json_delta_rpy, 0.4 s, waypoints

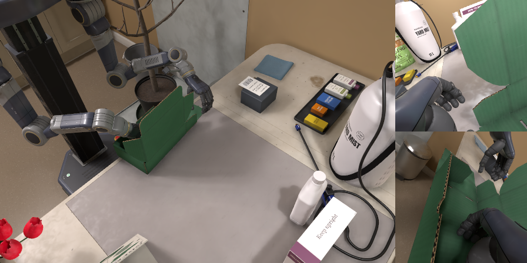R 487 76 768, 17 -2 -99, 23 97 2, 48, tips 14 14 124, 21 76 125, 4 78 125, -13 78 121, -27 80 109. L 536 324 814, 26 -31 -91, -96 -11 -24, 47, tips 15 -16 124, 21 -78 125, 4 -78 125, -12 -79 122, -28 -80 109. Base. Camera 1181 -283 1719, -47 44 -76, 73 68 -6

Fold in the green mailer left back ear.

{"right": {"position": {"x": -2.7, "y": -3.9, "z": -11.6}, "rotation": {"roll": 0.0, "pitch": 0.6, "yaw": 0.0}, "grip": 0.64, "thumb": {"thumb_x": 4.2, "thumb_y": -9.4, "thumb_z": 0.0}, "index": {"index_x": 0.1, "index_y": 6.5, "index_z": 1.1}, "middle": {"middle_x": 0.1, "middle_y": -0.1, "middle_z": 0.5}, "ring": {"ring_x": 0.0, "ring_y": -0.2, "ring_z": 0.0}, "little": {"little_x": -0.1, "little_y": -0.2, "little_z": 0.0}}, "left": {"position": {"x": -41.9, "y": -34.7, "z": -14.6}, "rotation": {"roll": 4.7, "pitch": 1.1, "yaw": 1.3}, "thumb": {"thumb_x": -0.2, "thumb_y": 0.2, "thumb_z": 0.0}, "index": {"index_x": 0.0, "index_y": 0.1, "index_z": 0.0}, "middle": {"middle_x": 0.4, "middle_y": 0.8, "middle_z": 0.5}, "ring": {"ring_x": 0.0, "ring_y": 0.1, "ring_z": 0.0}, "little": {"little_x": -0.1, "little_y": 0.1, "little_z": -0.3}}, "base": {"forward": 0.1, "left": 0.1, "turn_left": 0.0}}
